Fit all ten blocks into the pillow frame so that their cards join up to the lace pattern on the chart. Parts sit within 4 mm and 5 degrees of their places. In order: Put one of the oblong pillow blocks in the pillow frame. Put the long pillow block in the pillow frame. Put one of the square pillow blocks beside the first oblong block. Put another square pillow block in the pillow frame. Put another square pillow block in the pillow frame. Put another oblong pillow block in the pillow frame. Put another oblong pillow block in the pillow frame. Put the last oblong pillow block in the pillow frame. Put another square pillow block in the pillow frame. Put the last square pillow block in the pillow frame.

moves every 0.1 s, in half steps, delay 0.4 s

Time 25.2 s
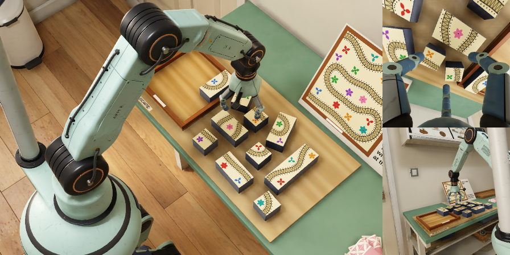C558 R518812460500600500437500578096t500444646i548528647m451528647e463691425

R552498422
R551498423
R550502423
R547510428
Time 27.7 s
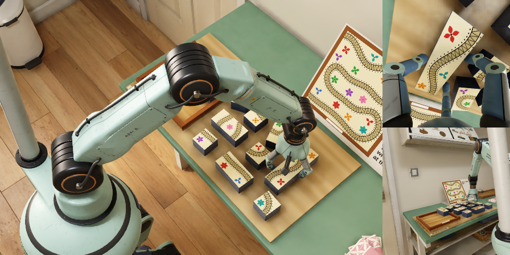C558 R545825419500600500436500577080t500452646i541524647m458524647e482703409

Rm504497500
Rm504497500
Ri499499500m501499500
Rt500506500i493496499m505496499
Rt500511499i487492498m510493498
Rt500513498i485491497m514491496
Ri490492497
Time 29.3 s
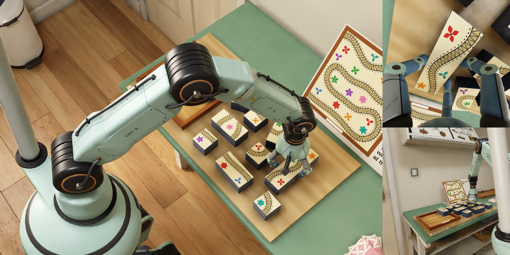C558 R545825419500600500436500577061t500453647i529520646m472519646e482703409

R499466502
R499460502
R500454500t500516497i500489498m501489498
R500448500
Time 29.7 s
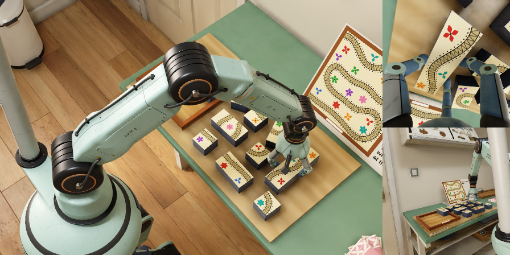C558 R545822419500600500436500577061t500452647i529519646m472518646e481702409

R495448507500504500500
R488454521500510500500
R477464543500518500500
R463482561499526502500
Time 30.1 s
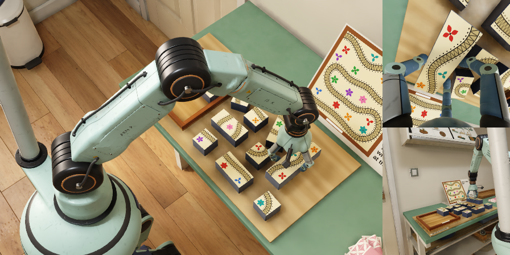C558 R545812419500600500436500577062t500451647i529518646m472518646e476697408

R456496573499530502500
R456500579500534500500
R456500579500534500500
R458498576500534500500
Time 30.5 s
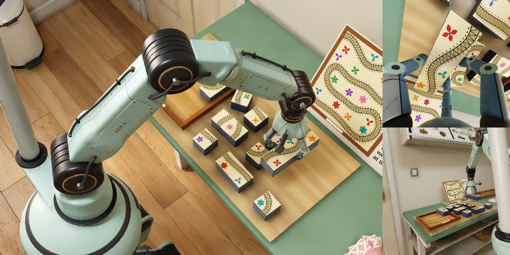C558 R540804428500600500446500584062t500451647i529518646m472518646e471692411

R457498578500534500500
R458500576502534501500
R458500574502534501500
R458498576500534500500
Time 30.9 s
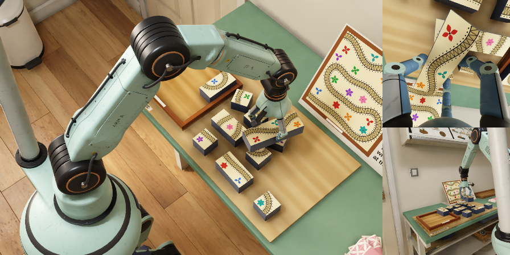C558 R530804445500600499470501595062t500451647i529518646m472518646e466690418

R457498578500534500500
R457500578502534501500
R458500574502534501500
R456500575499534502500
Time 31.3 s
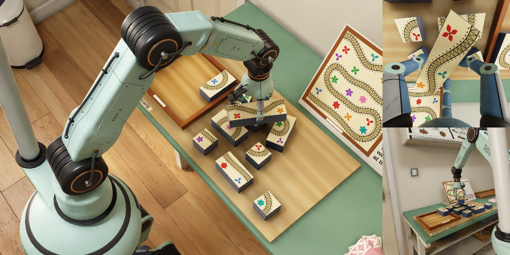C558 R521804461500600499496501600062t500451647i529518646m472518646e461690425

R455500577499534502500
R457500578502534501500
R456500579502534501500
R457500578500534500500
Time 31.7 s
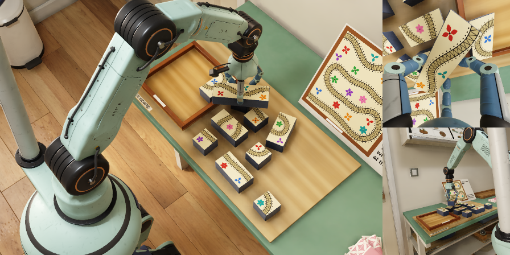C558 R511804478500600499522501598062t500451647i529518646m472518646e458691432

R458502576500534500500
R455502577502534501500
R455500577502534501500
R457498578500534500500
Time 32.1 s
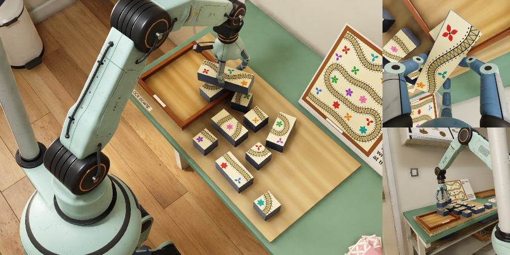C558 R501804495499600499546502589062t500451647i529518646m472518646e455694440

R461506573500532500500
R464518565502528501500
R474528544502520501500
R488538519
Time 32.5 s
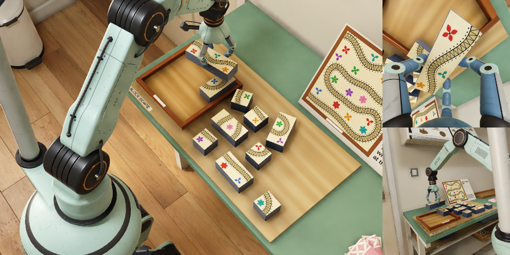C558 R491804512499600499567502574062t500451647i529518646m472518646e451699448

R497540503
R500534500
R500526500
R500518500
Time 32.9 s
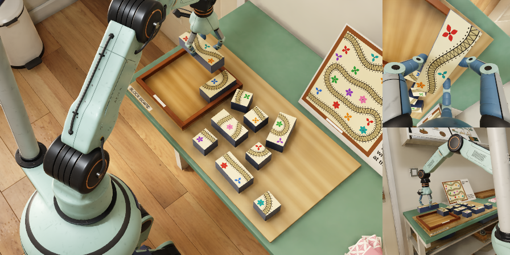C558 R486809522499600499578502563062t500451647i529518646m472518646e450705454

R500510500
hold
hold
R501500498500502500500
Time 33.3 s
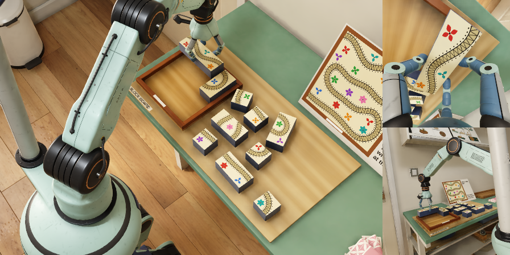C558 R485816522499600499578502563062t500451647i529518646m472518646e451709457

hold
hold
hold
hold
R503500497
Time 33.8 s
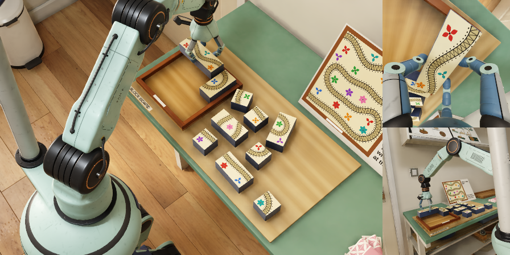C558 R486817522499600499578501562062t500451647i529518646m472518646e451709457

R506502496
hold
R500504500
R500508500
R500512500
R500510500
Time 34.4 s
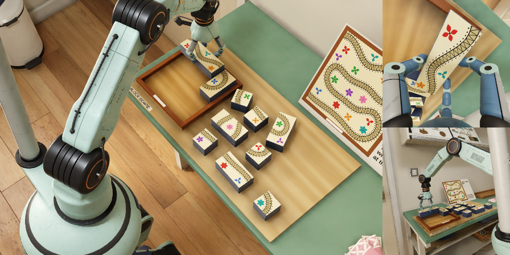C558 R486817521499600499578502562062t500451647i529518646m472518646e452709457

R500508500
R500508500
R500510500i501491499
R500512500
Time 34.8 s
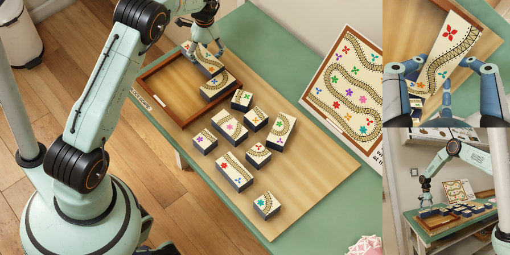C558 R486819521499600499578502562062t500451647i529518646m472518646e452710457

R499498502
hold
hold
R498500499
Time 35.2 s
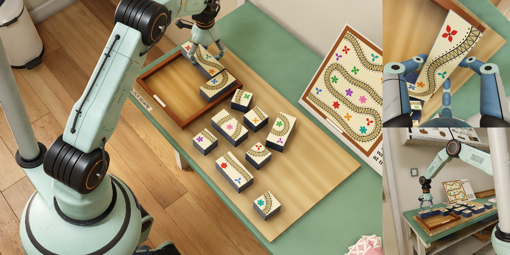C558 R487820521498600499578502562062t500451647i529518645m472517646e452711457

hold
hold
hold
R497500501498500499500
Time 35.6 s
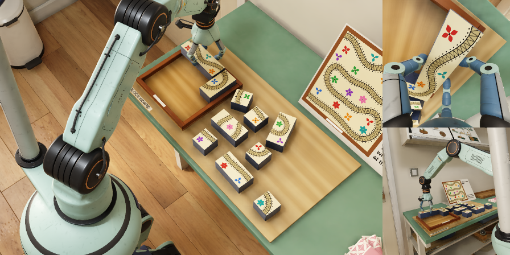C558 R486820521498600499578502562062t500451647i530518645m472518646e452711457

R497498501496500499500
R499498502496500499500
R499500502497500497500
R500500500497500497500
R500498500496500499500
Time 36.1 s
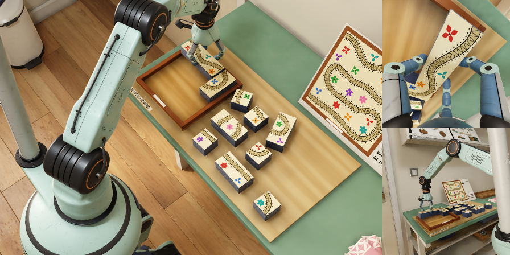C558 R486820521499600498578502562062t500451647i530518645m472517646e452711458

R499498502496500499500
hold
hold
hold
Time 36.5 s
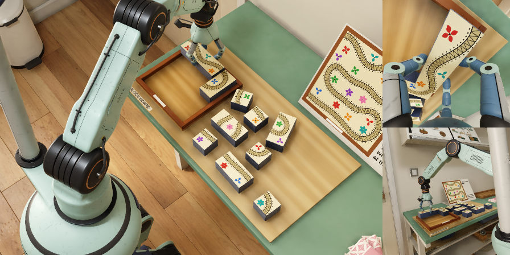C558 R486820521500600496578502562062t500451647i530518645m472518646e451711458

hold
hold
R501502498499500497500
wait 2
R502502501
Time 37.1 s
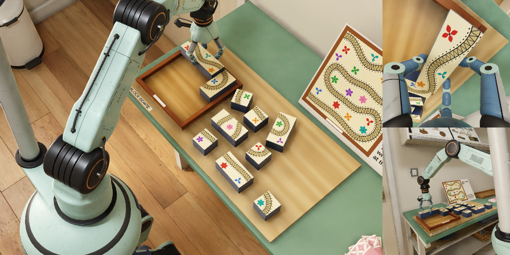C558 R486819521501600495578502562062t500451647i530518645m472517646e451712459

R502506501
R501508498
R500508500
R500506500
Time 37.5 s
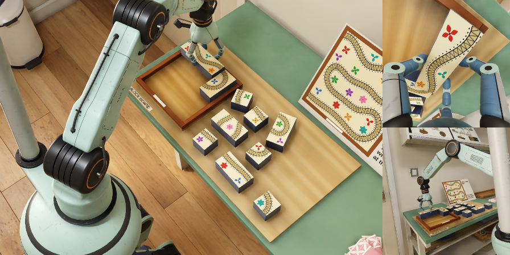C558 R486820521502600494578502562062t500451647i530518646m472517646e451711459

R500506500
R500506500
R500508500
R500506500
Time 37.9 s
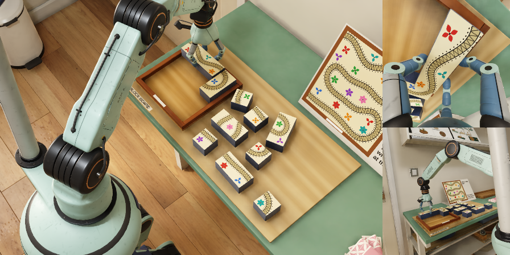C558 R486822521502600494578502562062t500451647i530518646m472517646e451713459

hold
hold
Rt500511498i499496499m502495499
Rt500503500i500499500m500498500
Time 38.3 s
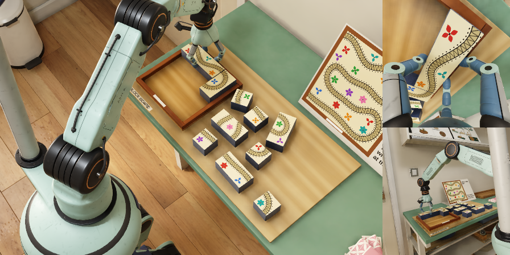C558 R487823521502600495578502562062t500451647i530518645m472517646e452713460

Rt500498500i501501500m499501500
R500502500t500496500i504501500m496501500
Rt500494500i509504500m491504500
Rt500489500i519509501m480510500
Rt500494500i515508501m483508501
Rt500501500i509505501m489505501
Rt500506500
Rt500505500
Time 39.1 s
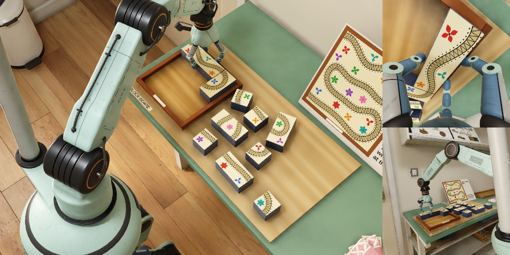C558 R487823521502600494578502562079t500444647i537522646m464522646e452714460

hold
hold
R500496500
R500490500
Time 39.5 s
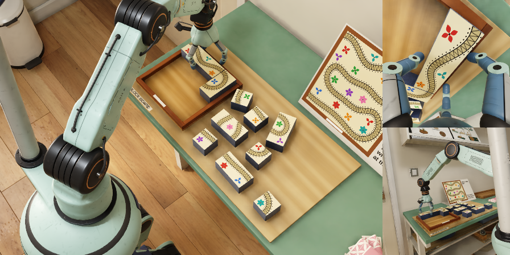C558 R487823521502600494578502562092t500446647i547527647m453527647e452714460

R501480498
R501472498
R501462496
R504460491500504500500t500504500i496497500m504498500
R513466466502516501500
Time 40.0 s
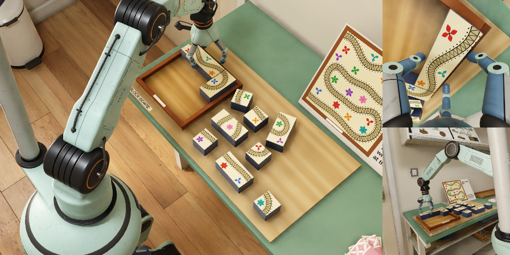C558 R487821521502600494578502562092t500446647i547527647m453527647e451712459

R521480442502528501500t500504500i496497500
R529490425500534500500t500504500i496498500m504498500
R533496421500538500500i496498500m504497500
R532500422502538501500i498499500m503498500
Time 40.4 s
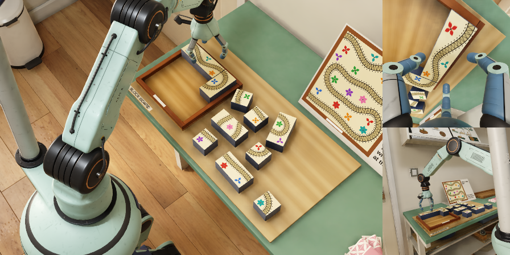C558 R487814519502600495580502560089t500448647i545526647m454526647e450708457

R531500420502538501500t500504499i494497499m505497499
R532500418500538500500t500501500i501500500m500500499
R532500418500538500500i501501500m499500500
R533498421500536500500
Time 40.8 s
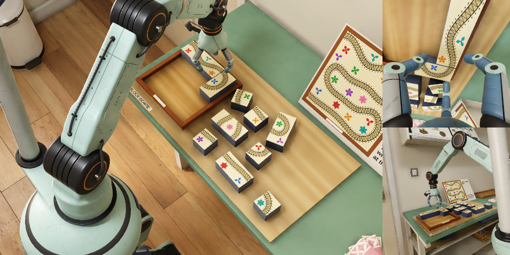C558 R495812501500600496594501534078t500452647i540523647m459524647e454699446

R533498421500538500500i501501500
R531498420500538500500
R529498421500536500500
R531500422500536500500
